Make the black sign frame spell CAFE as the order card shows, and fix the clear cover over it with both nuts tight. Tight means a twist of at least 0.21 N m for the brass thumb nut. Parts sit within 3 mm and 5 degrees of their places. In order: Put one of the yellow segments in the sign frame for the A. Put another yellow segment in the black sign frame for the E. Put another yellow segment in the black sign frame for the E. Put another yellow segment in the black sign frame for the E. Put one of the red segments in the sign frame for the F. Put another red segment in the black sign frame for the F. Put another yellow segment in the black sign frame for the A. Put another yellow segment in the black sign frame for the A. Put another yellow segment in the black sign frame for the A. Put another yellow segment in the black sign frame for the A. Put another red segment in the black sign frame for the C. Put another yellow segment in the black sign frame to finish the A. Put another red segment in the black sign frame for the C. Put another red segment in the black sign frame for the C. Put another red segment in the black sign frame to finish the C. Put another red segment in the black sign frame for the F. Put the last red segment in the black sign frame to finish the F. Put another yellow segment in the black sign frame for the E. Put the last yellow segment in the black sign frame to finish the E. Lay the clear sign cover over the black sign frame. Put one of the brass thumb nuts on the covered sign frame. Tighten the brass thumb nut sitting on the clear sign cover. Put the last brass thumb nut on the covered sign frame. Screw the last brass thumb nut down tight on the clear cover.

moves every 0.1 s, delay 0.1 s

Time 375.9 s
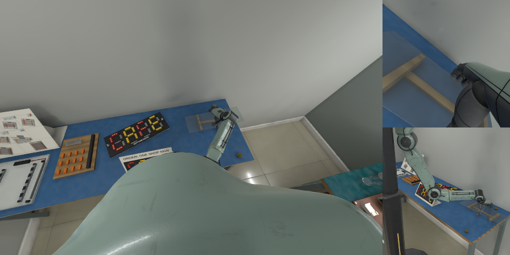C559 R544710400499600508475492596115t520476640i527643636m505643637r484642635e517652292

R499512499
R499513499
R499513499
R499513499
R499513499
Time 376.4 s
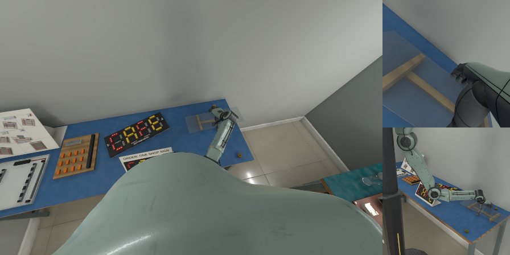C559 R545710400499600508475492596115t521476640i527643636m505643637r484643635e517652293

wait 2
R499511499
R499510499503501502500
R499509499502501501500
R499507499502500501500
R499505499502500501500
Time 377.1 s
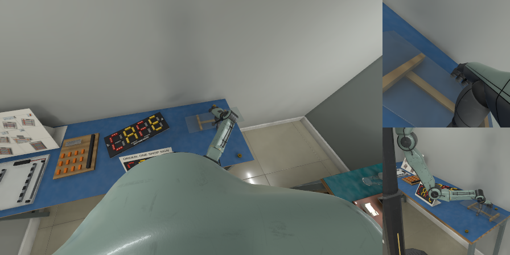C559 R544710399499600506475494597115t521476640i527643636m505643637r484643635e517652293

R499504499501501501500
R499503500
R499501500501500501500
R499499499
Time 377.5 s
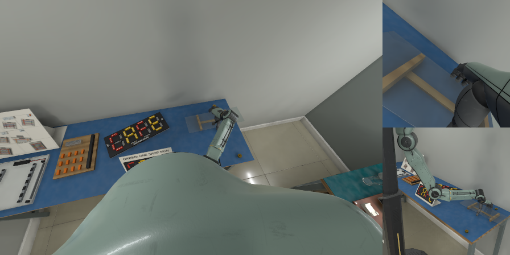C559 R544710399499600505475495597115t520476640i527643636m505643637r484643635e517651293

R500498500
R500497500
R499496500
hold
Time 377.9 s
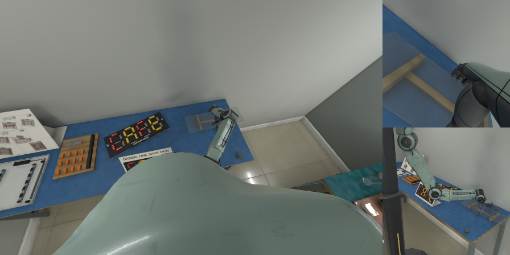C559 R544709399498600506475494597115t521477641i527643636m505643637r484643635e517652292

R500497500
Rt499530509
hold
hold
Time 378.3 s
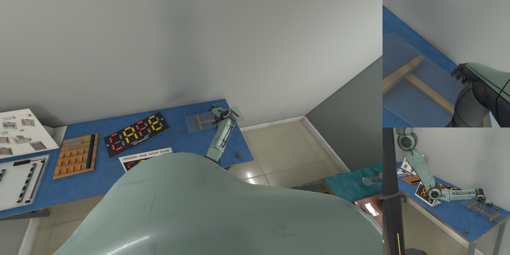C559 R544708399498600506475494597115t520477641i527643636m505643637r484643635e517652292

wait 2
R500498500
hold
R500497500
R500496499
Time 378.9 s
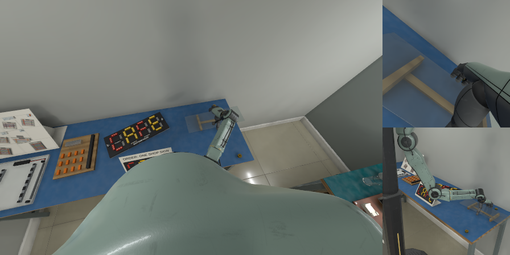C559 R544708399498600506475494597115t520477641i527643636m505643637r484643635e517652292

R500495499
R499496500t500529508i500482507
R499497500
hold
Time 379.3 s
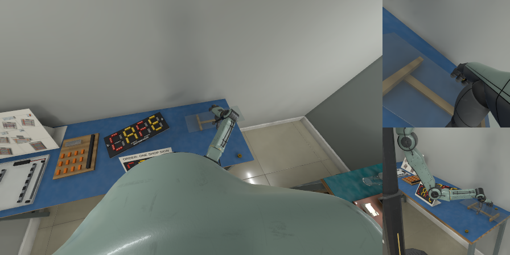C559 R544707399498600506475494597115t521477641i527643636m505643637r484643635e517652292

hold
R499495499
R497491499
R493488499
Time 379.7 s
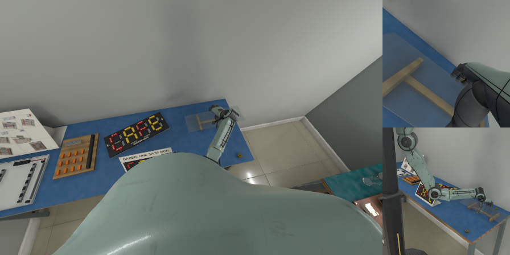C559 R543705399498600506475494597115t521477641i527644636m505643637r484643635e516652291

R489487498
R484488496
R479491495
R472494494t498528508
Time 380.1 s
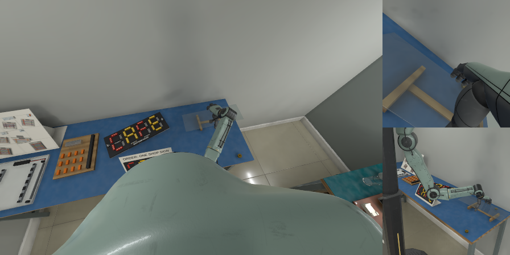C559 R538701397498600506475494597115t521477641i527644636m505643637r484643635e514653290

R467495495500499500500
R464498494500498500500
R464499493500497500500
R463499493499497500500
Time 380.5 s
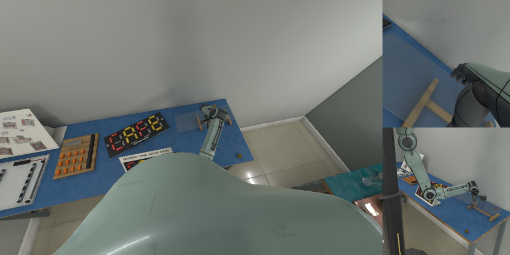C559 R523699395498600506473494596115t520477641i527643636m505643637r484643635e508656285

R462499493499497501500
R462499494500497501500
R462499493500497500500
R463499493500497500500
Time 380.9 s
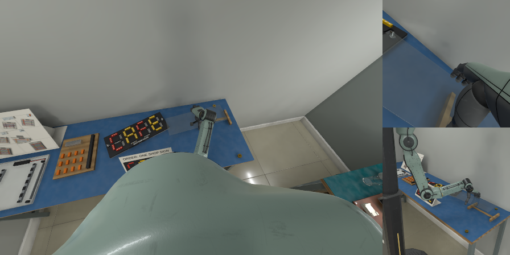C559 R504699392498600505468494595115t520477641i527643636m505643637r484643635e501659279

R463499492500497501500
R463499493500497501500
R463499493500497500500
R463499492499497500500
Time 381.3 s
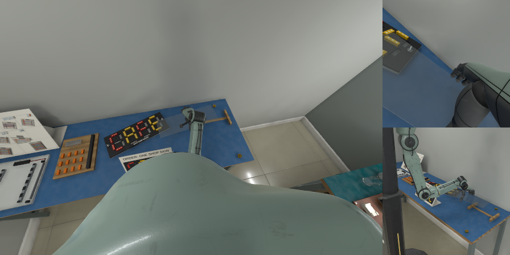C559 R489699389498600505465495593115t520477641i527643636m505643637r484643635e498660276

R463498493500496501500
R462499493500496501500
R462500493500497501500
R463499493500497500500
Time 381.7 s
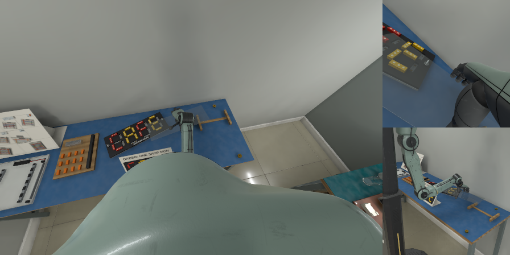C559 R470699385498600504460495591115t520477641i527643636m505643637r484643635e494660273

R463499493500497500500
R463498493500497501500
R463498493499497501500
R463499493500497501500
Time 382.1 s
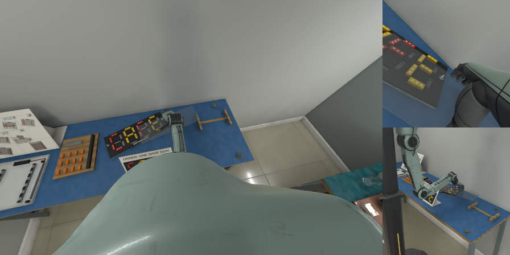C559 R455699383497600504456496590115t520477641i527643636m505643637r484643635e491660273

R462500493500497501500
R462500493500497500500
R463498493500497500500
R463498493500497501500
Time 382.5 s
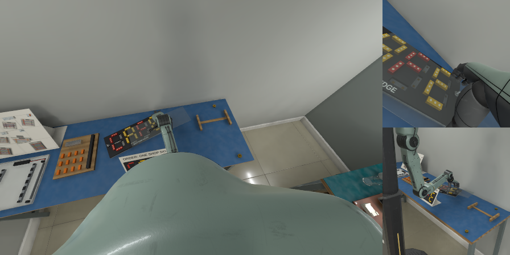C559 R436700379498600503452496587115t520477641i527643636m505643637r484643635e486660275

R463498493500497501500
R463498493500497501500t499527508m501489503r500493503
R464498494500497501500
R467499494500497500500
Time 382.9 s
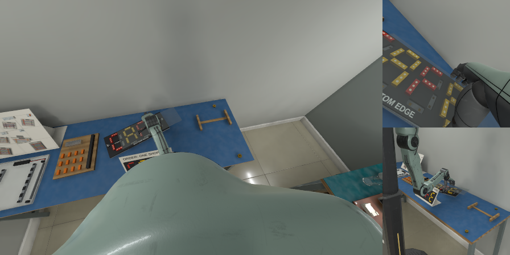C559 R420699377497600503448496585115t520477641i527643636m505643637r484643635e481658277

R470499493500498500500
R473499494500499501500
R475499495500499501500
R478500495
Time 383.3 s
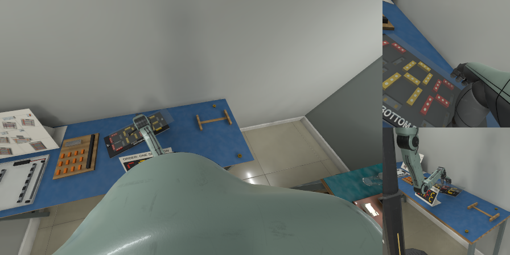C559 R407700374497600502446497584115t520477641i527643636m505643637r484643635e476657280

R480500496
R483502496
R486502496
R489503496t500527508m500489503
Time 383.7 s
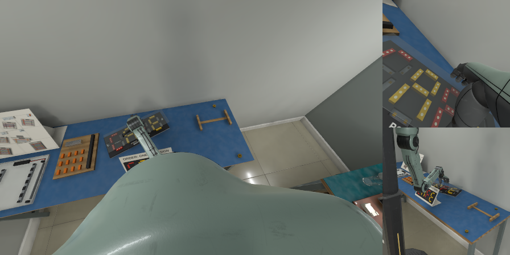C559 R399701372497600502446497584115t520477641i527643636m505643637r484643635e473656280

R492503497
R495503498
R497503498
hold
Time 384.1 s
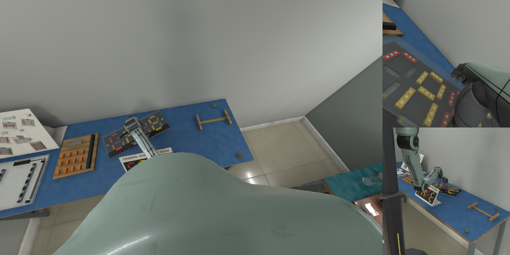C559 R396703371497600502446496584115t520477641i527643636m505643637r484643635e472656280

R500500500
hold
hold
R501499500
R501500500500500501500
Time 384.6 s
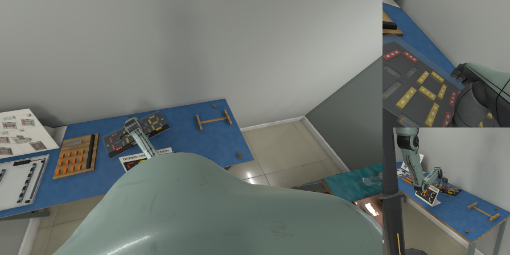C559 R396703371496600502446496584115t520477641i527643636m505643637r484643635e472656280

R501501500499500501500
R501502500
Rt500526507
hold
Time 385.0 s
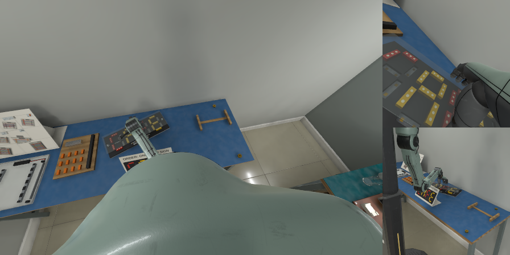C559 R396704371496600501446497584115t520477641i527643636m505643637r484643635e472656281

hold
hold
hold
R500499499
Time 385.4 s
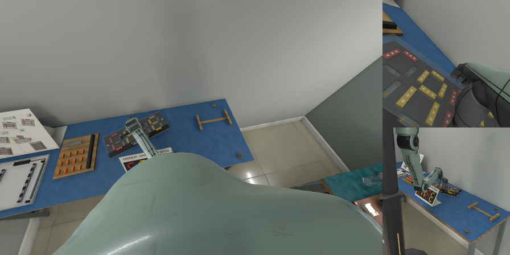C559 R396704371496600501446497584115t521477640i527643636m505643637r484643635e472656281

hold
R500500499
hold
R501501500
R501501500
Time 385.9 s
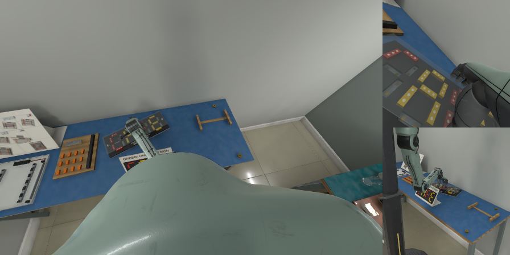C559 R397705371496600501446497584115t521477640i527643636m505643637r484643635e472656280

R500501499
R500501499
hold
R500499500500499501500
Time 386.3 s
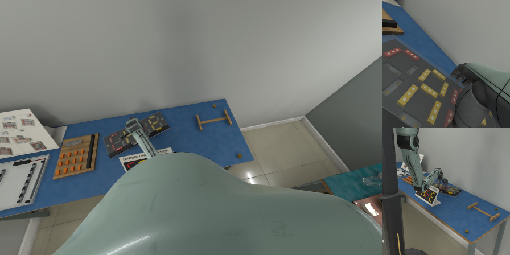C559 R397706371496600501446497584115t521477640i527643636m505643637r483643635e473656280

hold
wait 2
R501499501r501493503
hold
hold
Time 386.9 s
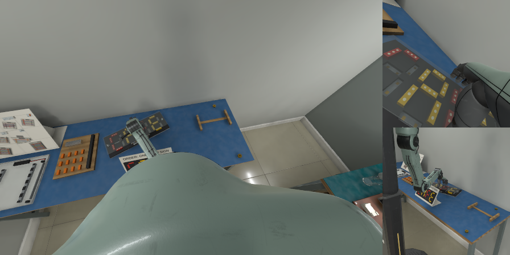C559 R397706371495600501446496584115t521477640i527643636m505643637r484642635e473656280

R500499500
R500500500500500501500
hold
hold
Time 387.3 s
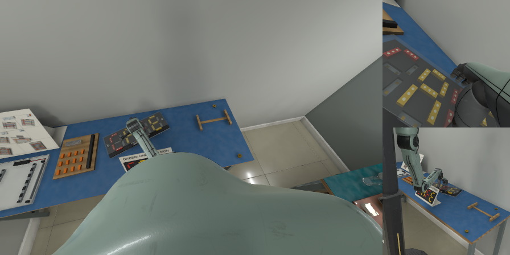C559 R397706371494600501446496584115t521477640i527643636m505643638r484642635e473656280

hold
R500499500499500500500
R500500500499500499500
R500500500499500499500
R500501500498500498500
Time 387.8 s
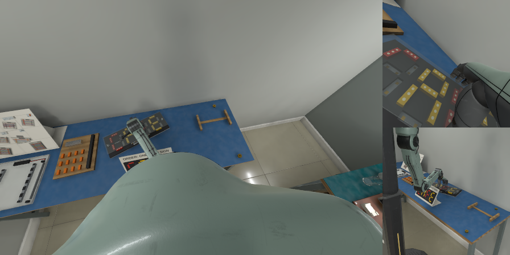C559 R397707371495600500446497584115t521477640i527643636m505643638r484642635e472656281

hold
R500500500499500498500
R500500500499500499500t499526508
hold
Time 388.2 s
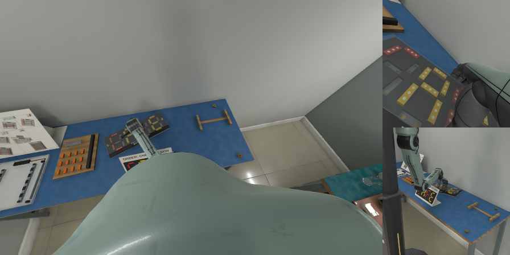C559 R397708371497600497446501584115t521477640i527643636m505643638r484642635e471655282

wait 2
R500499500t499513505i500492504m500495502r500496502
Rt501500500i500501500m500500501r500501500
Rt500499500m500500499
Rt500499500i500500499m500500499r500501499
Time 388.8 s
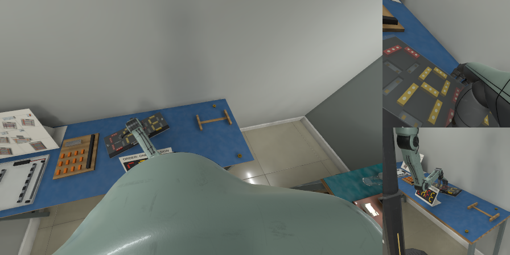C559 R396708371497600497446501584115t521475640i527644636m505644638r484644635e471655283

Rt499500499i500501498m500501498
Rt500499499m500502498r500502498
Rt500494497i500505495m500505495r500505495
Rt500489492i500509492m500509492r500507493
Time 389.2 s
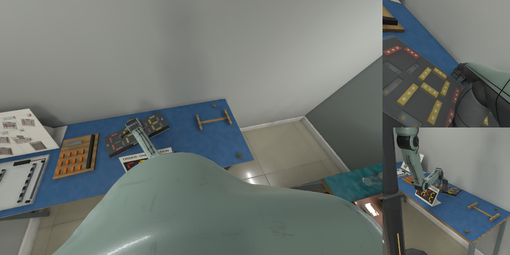C559 R396707372497600497446501584115t520475639i527645634m505645636r484644634e471655283

Rt500486489i500509493m500509492r500508492
Rt500490491m500506495r500508493
Rt499494494m500503498
hold
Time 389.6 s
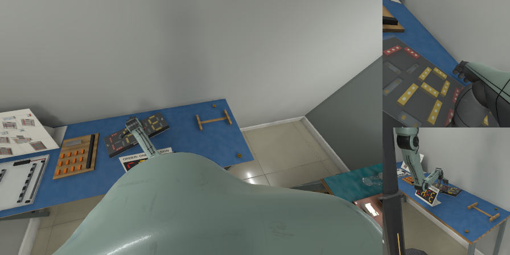C559 R396707371497600497446501584115t520459628i527655627m505655627r484655624e471655283

hold
Rt500499499
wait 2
R500494500
R500487500
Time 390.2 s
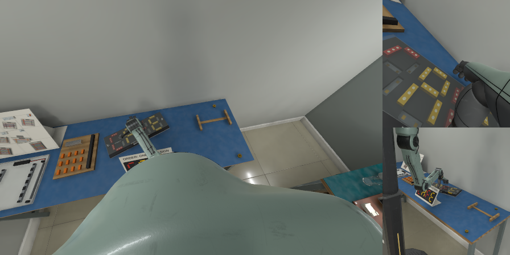C559 R396707371497600497446501584115t519457626i527655626m505655627r484656623e471655283

R501480500500500499500
R501476499501501499500
R500478500502502499500
R499483500502502499500
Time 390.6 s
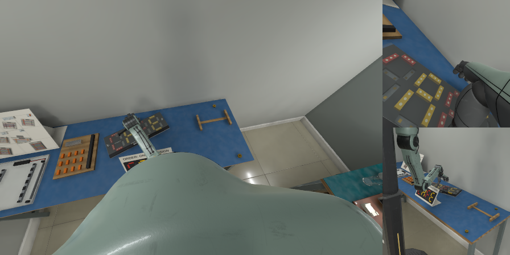C559 R397697371498600499447500585115t519457626i527655626m505656627r484656623e470655283

R499486500
R500490499501501499500
R500495500
R500499500
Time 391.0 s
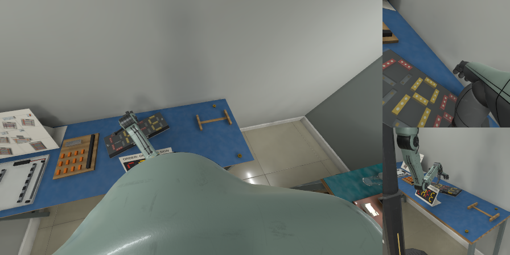C559 R397693371499600501449499586115t519457626i527655626m505656627r484656623e470655283

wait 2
Rt500500501i499499501m500499501
Rt501505506i497493508m500483507r500490505
Rt502514514i495489513m500433504r499447512
Rt501523517i494475518m502409481r501406488
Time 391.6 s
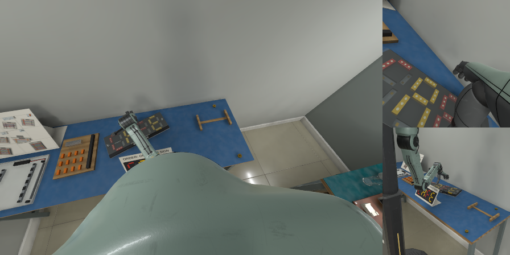C559 R397693371499600501449499586115t520460630i525651631m505643632r484649627e470655283

Rt500524514i495479513m503426458r503412454
Rt500516508i497483508
Rr502487470
Rt499503501m500497493r501498490
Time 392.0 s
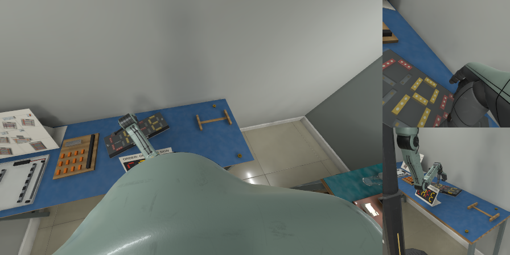C559 R397693371499600501449499586089t520484646i520629647m508555597r486551591e470655283

Rm500498496r501499495
Rm500499497
hold
hold
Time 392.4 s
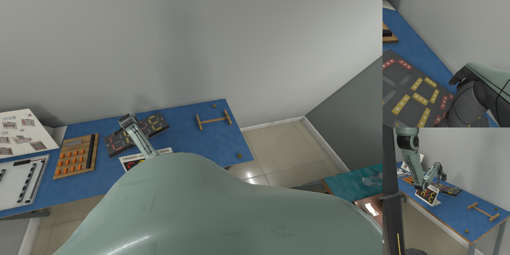C559 R397693371499600501448499586083t519487647i519626648m508552590r487548580e470655283

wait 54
R508500503t500503501i500493502
R516500507t500506501i500489502
R525499511500501501500t500509501i500487501
R533498514500503501500t500510500i500489500
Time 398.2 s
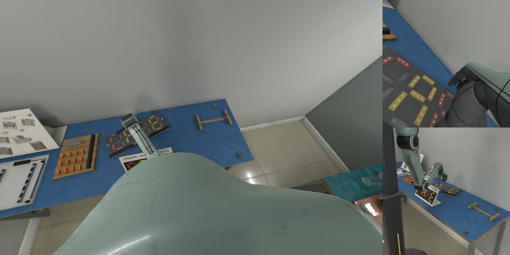C559 R400693373500600501448499586076t519490648i519619650m508552590r487548580e471655283

R538499516500506500500t500510500i500490500
R541499518500509499500t500510500i500490500
R543499519500510499500t500510500i500490500
R543499520500509500500t500511500i500490500
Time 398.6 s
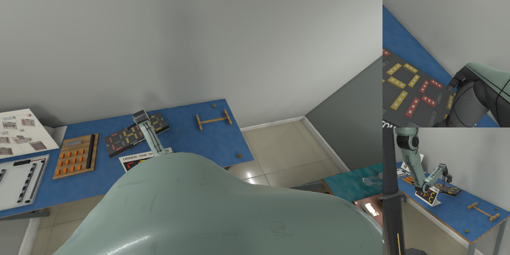C559 R419692381499600501458499591053t519505649i519602650m508552590r487548580e478656283

R543500519500509500500t500511500i500490500
R544500519500510499500t500510500i500489500
R544499518500510499500t500510500i500495500
R543499518500510499500t500504500i500499500
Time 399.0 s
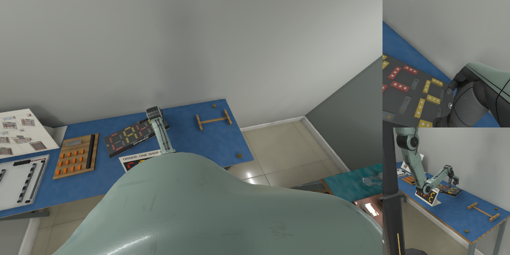C559 R436692389499600501470499595036t519517649i519591650m508552590r487548580e482657284

R543500518500510499500t501508499i501490499m500500499r500500498
R543499519500509499500t500499500i500499500m500501500r500500499
R543499519500509499500t500502500i500499500m500500501
R543499519501510499500t500506499i500495499m501500500
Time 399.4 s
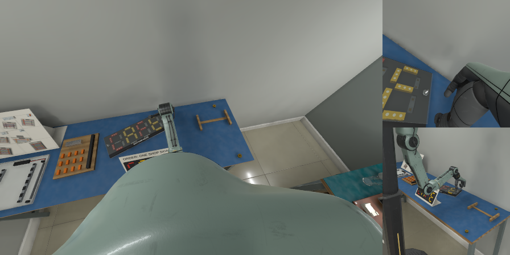C559 R458691398499600500486499599027t519523648i520586650m508553589r487548579e487656288

R543499518501510500500t501519496i502482496m500500496r500501497
R543500518500509500500t500501500i499502500m499500500r500500501
R542499519500509499500m499500502
R542499519500510499500t500491502m500500502
